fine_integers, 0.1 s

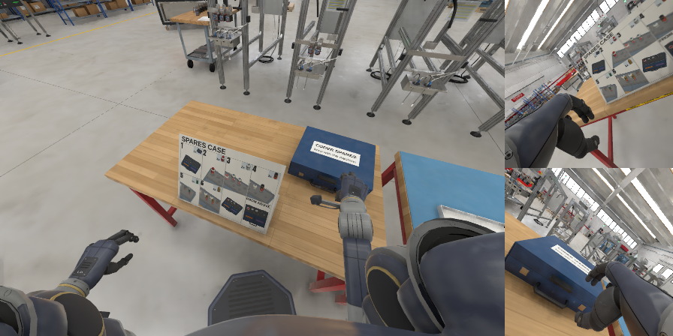R 383 -384 147, 39 -28 -87, 72 -50 49, 60, tips 15 9 124, 23 84 125, 6 84 125, -10 40 66, -21 39 60. L 277 338 138, 41 -9 -91, -88 20 -42, 31, tips 15 -24 124, 23 -69 125, 7 -70 125, -10 -40 66, -21 -39 59. Base. Head -8 52. Camera 105 -10 690, 61 -9 -79, -14 -99 0
38294,-38365,14665,23688,12367,3124,5972,1498,941,12425,2344,8422,12522,596,8404,12547,-980,4031,6627,-2149,3900,5971,27717,33820,13812,-17699,22026,-4862,3072,1476,-2401,12409,2341,-6931,12498,657,-7014,12539,-989,-4043,6557,-2115,-3919,5930,0,0,0,-1391,9067

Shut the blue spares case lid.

done
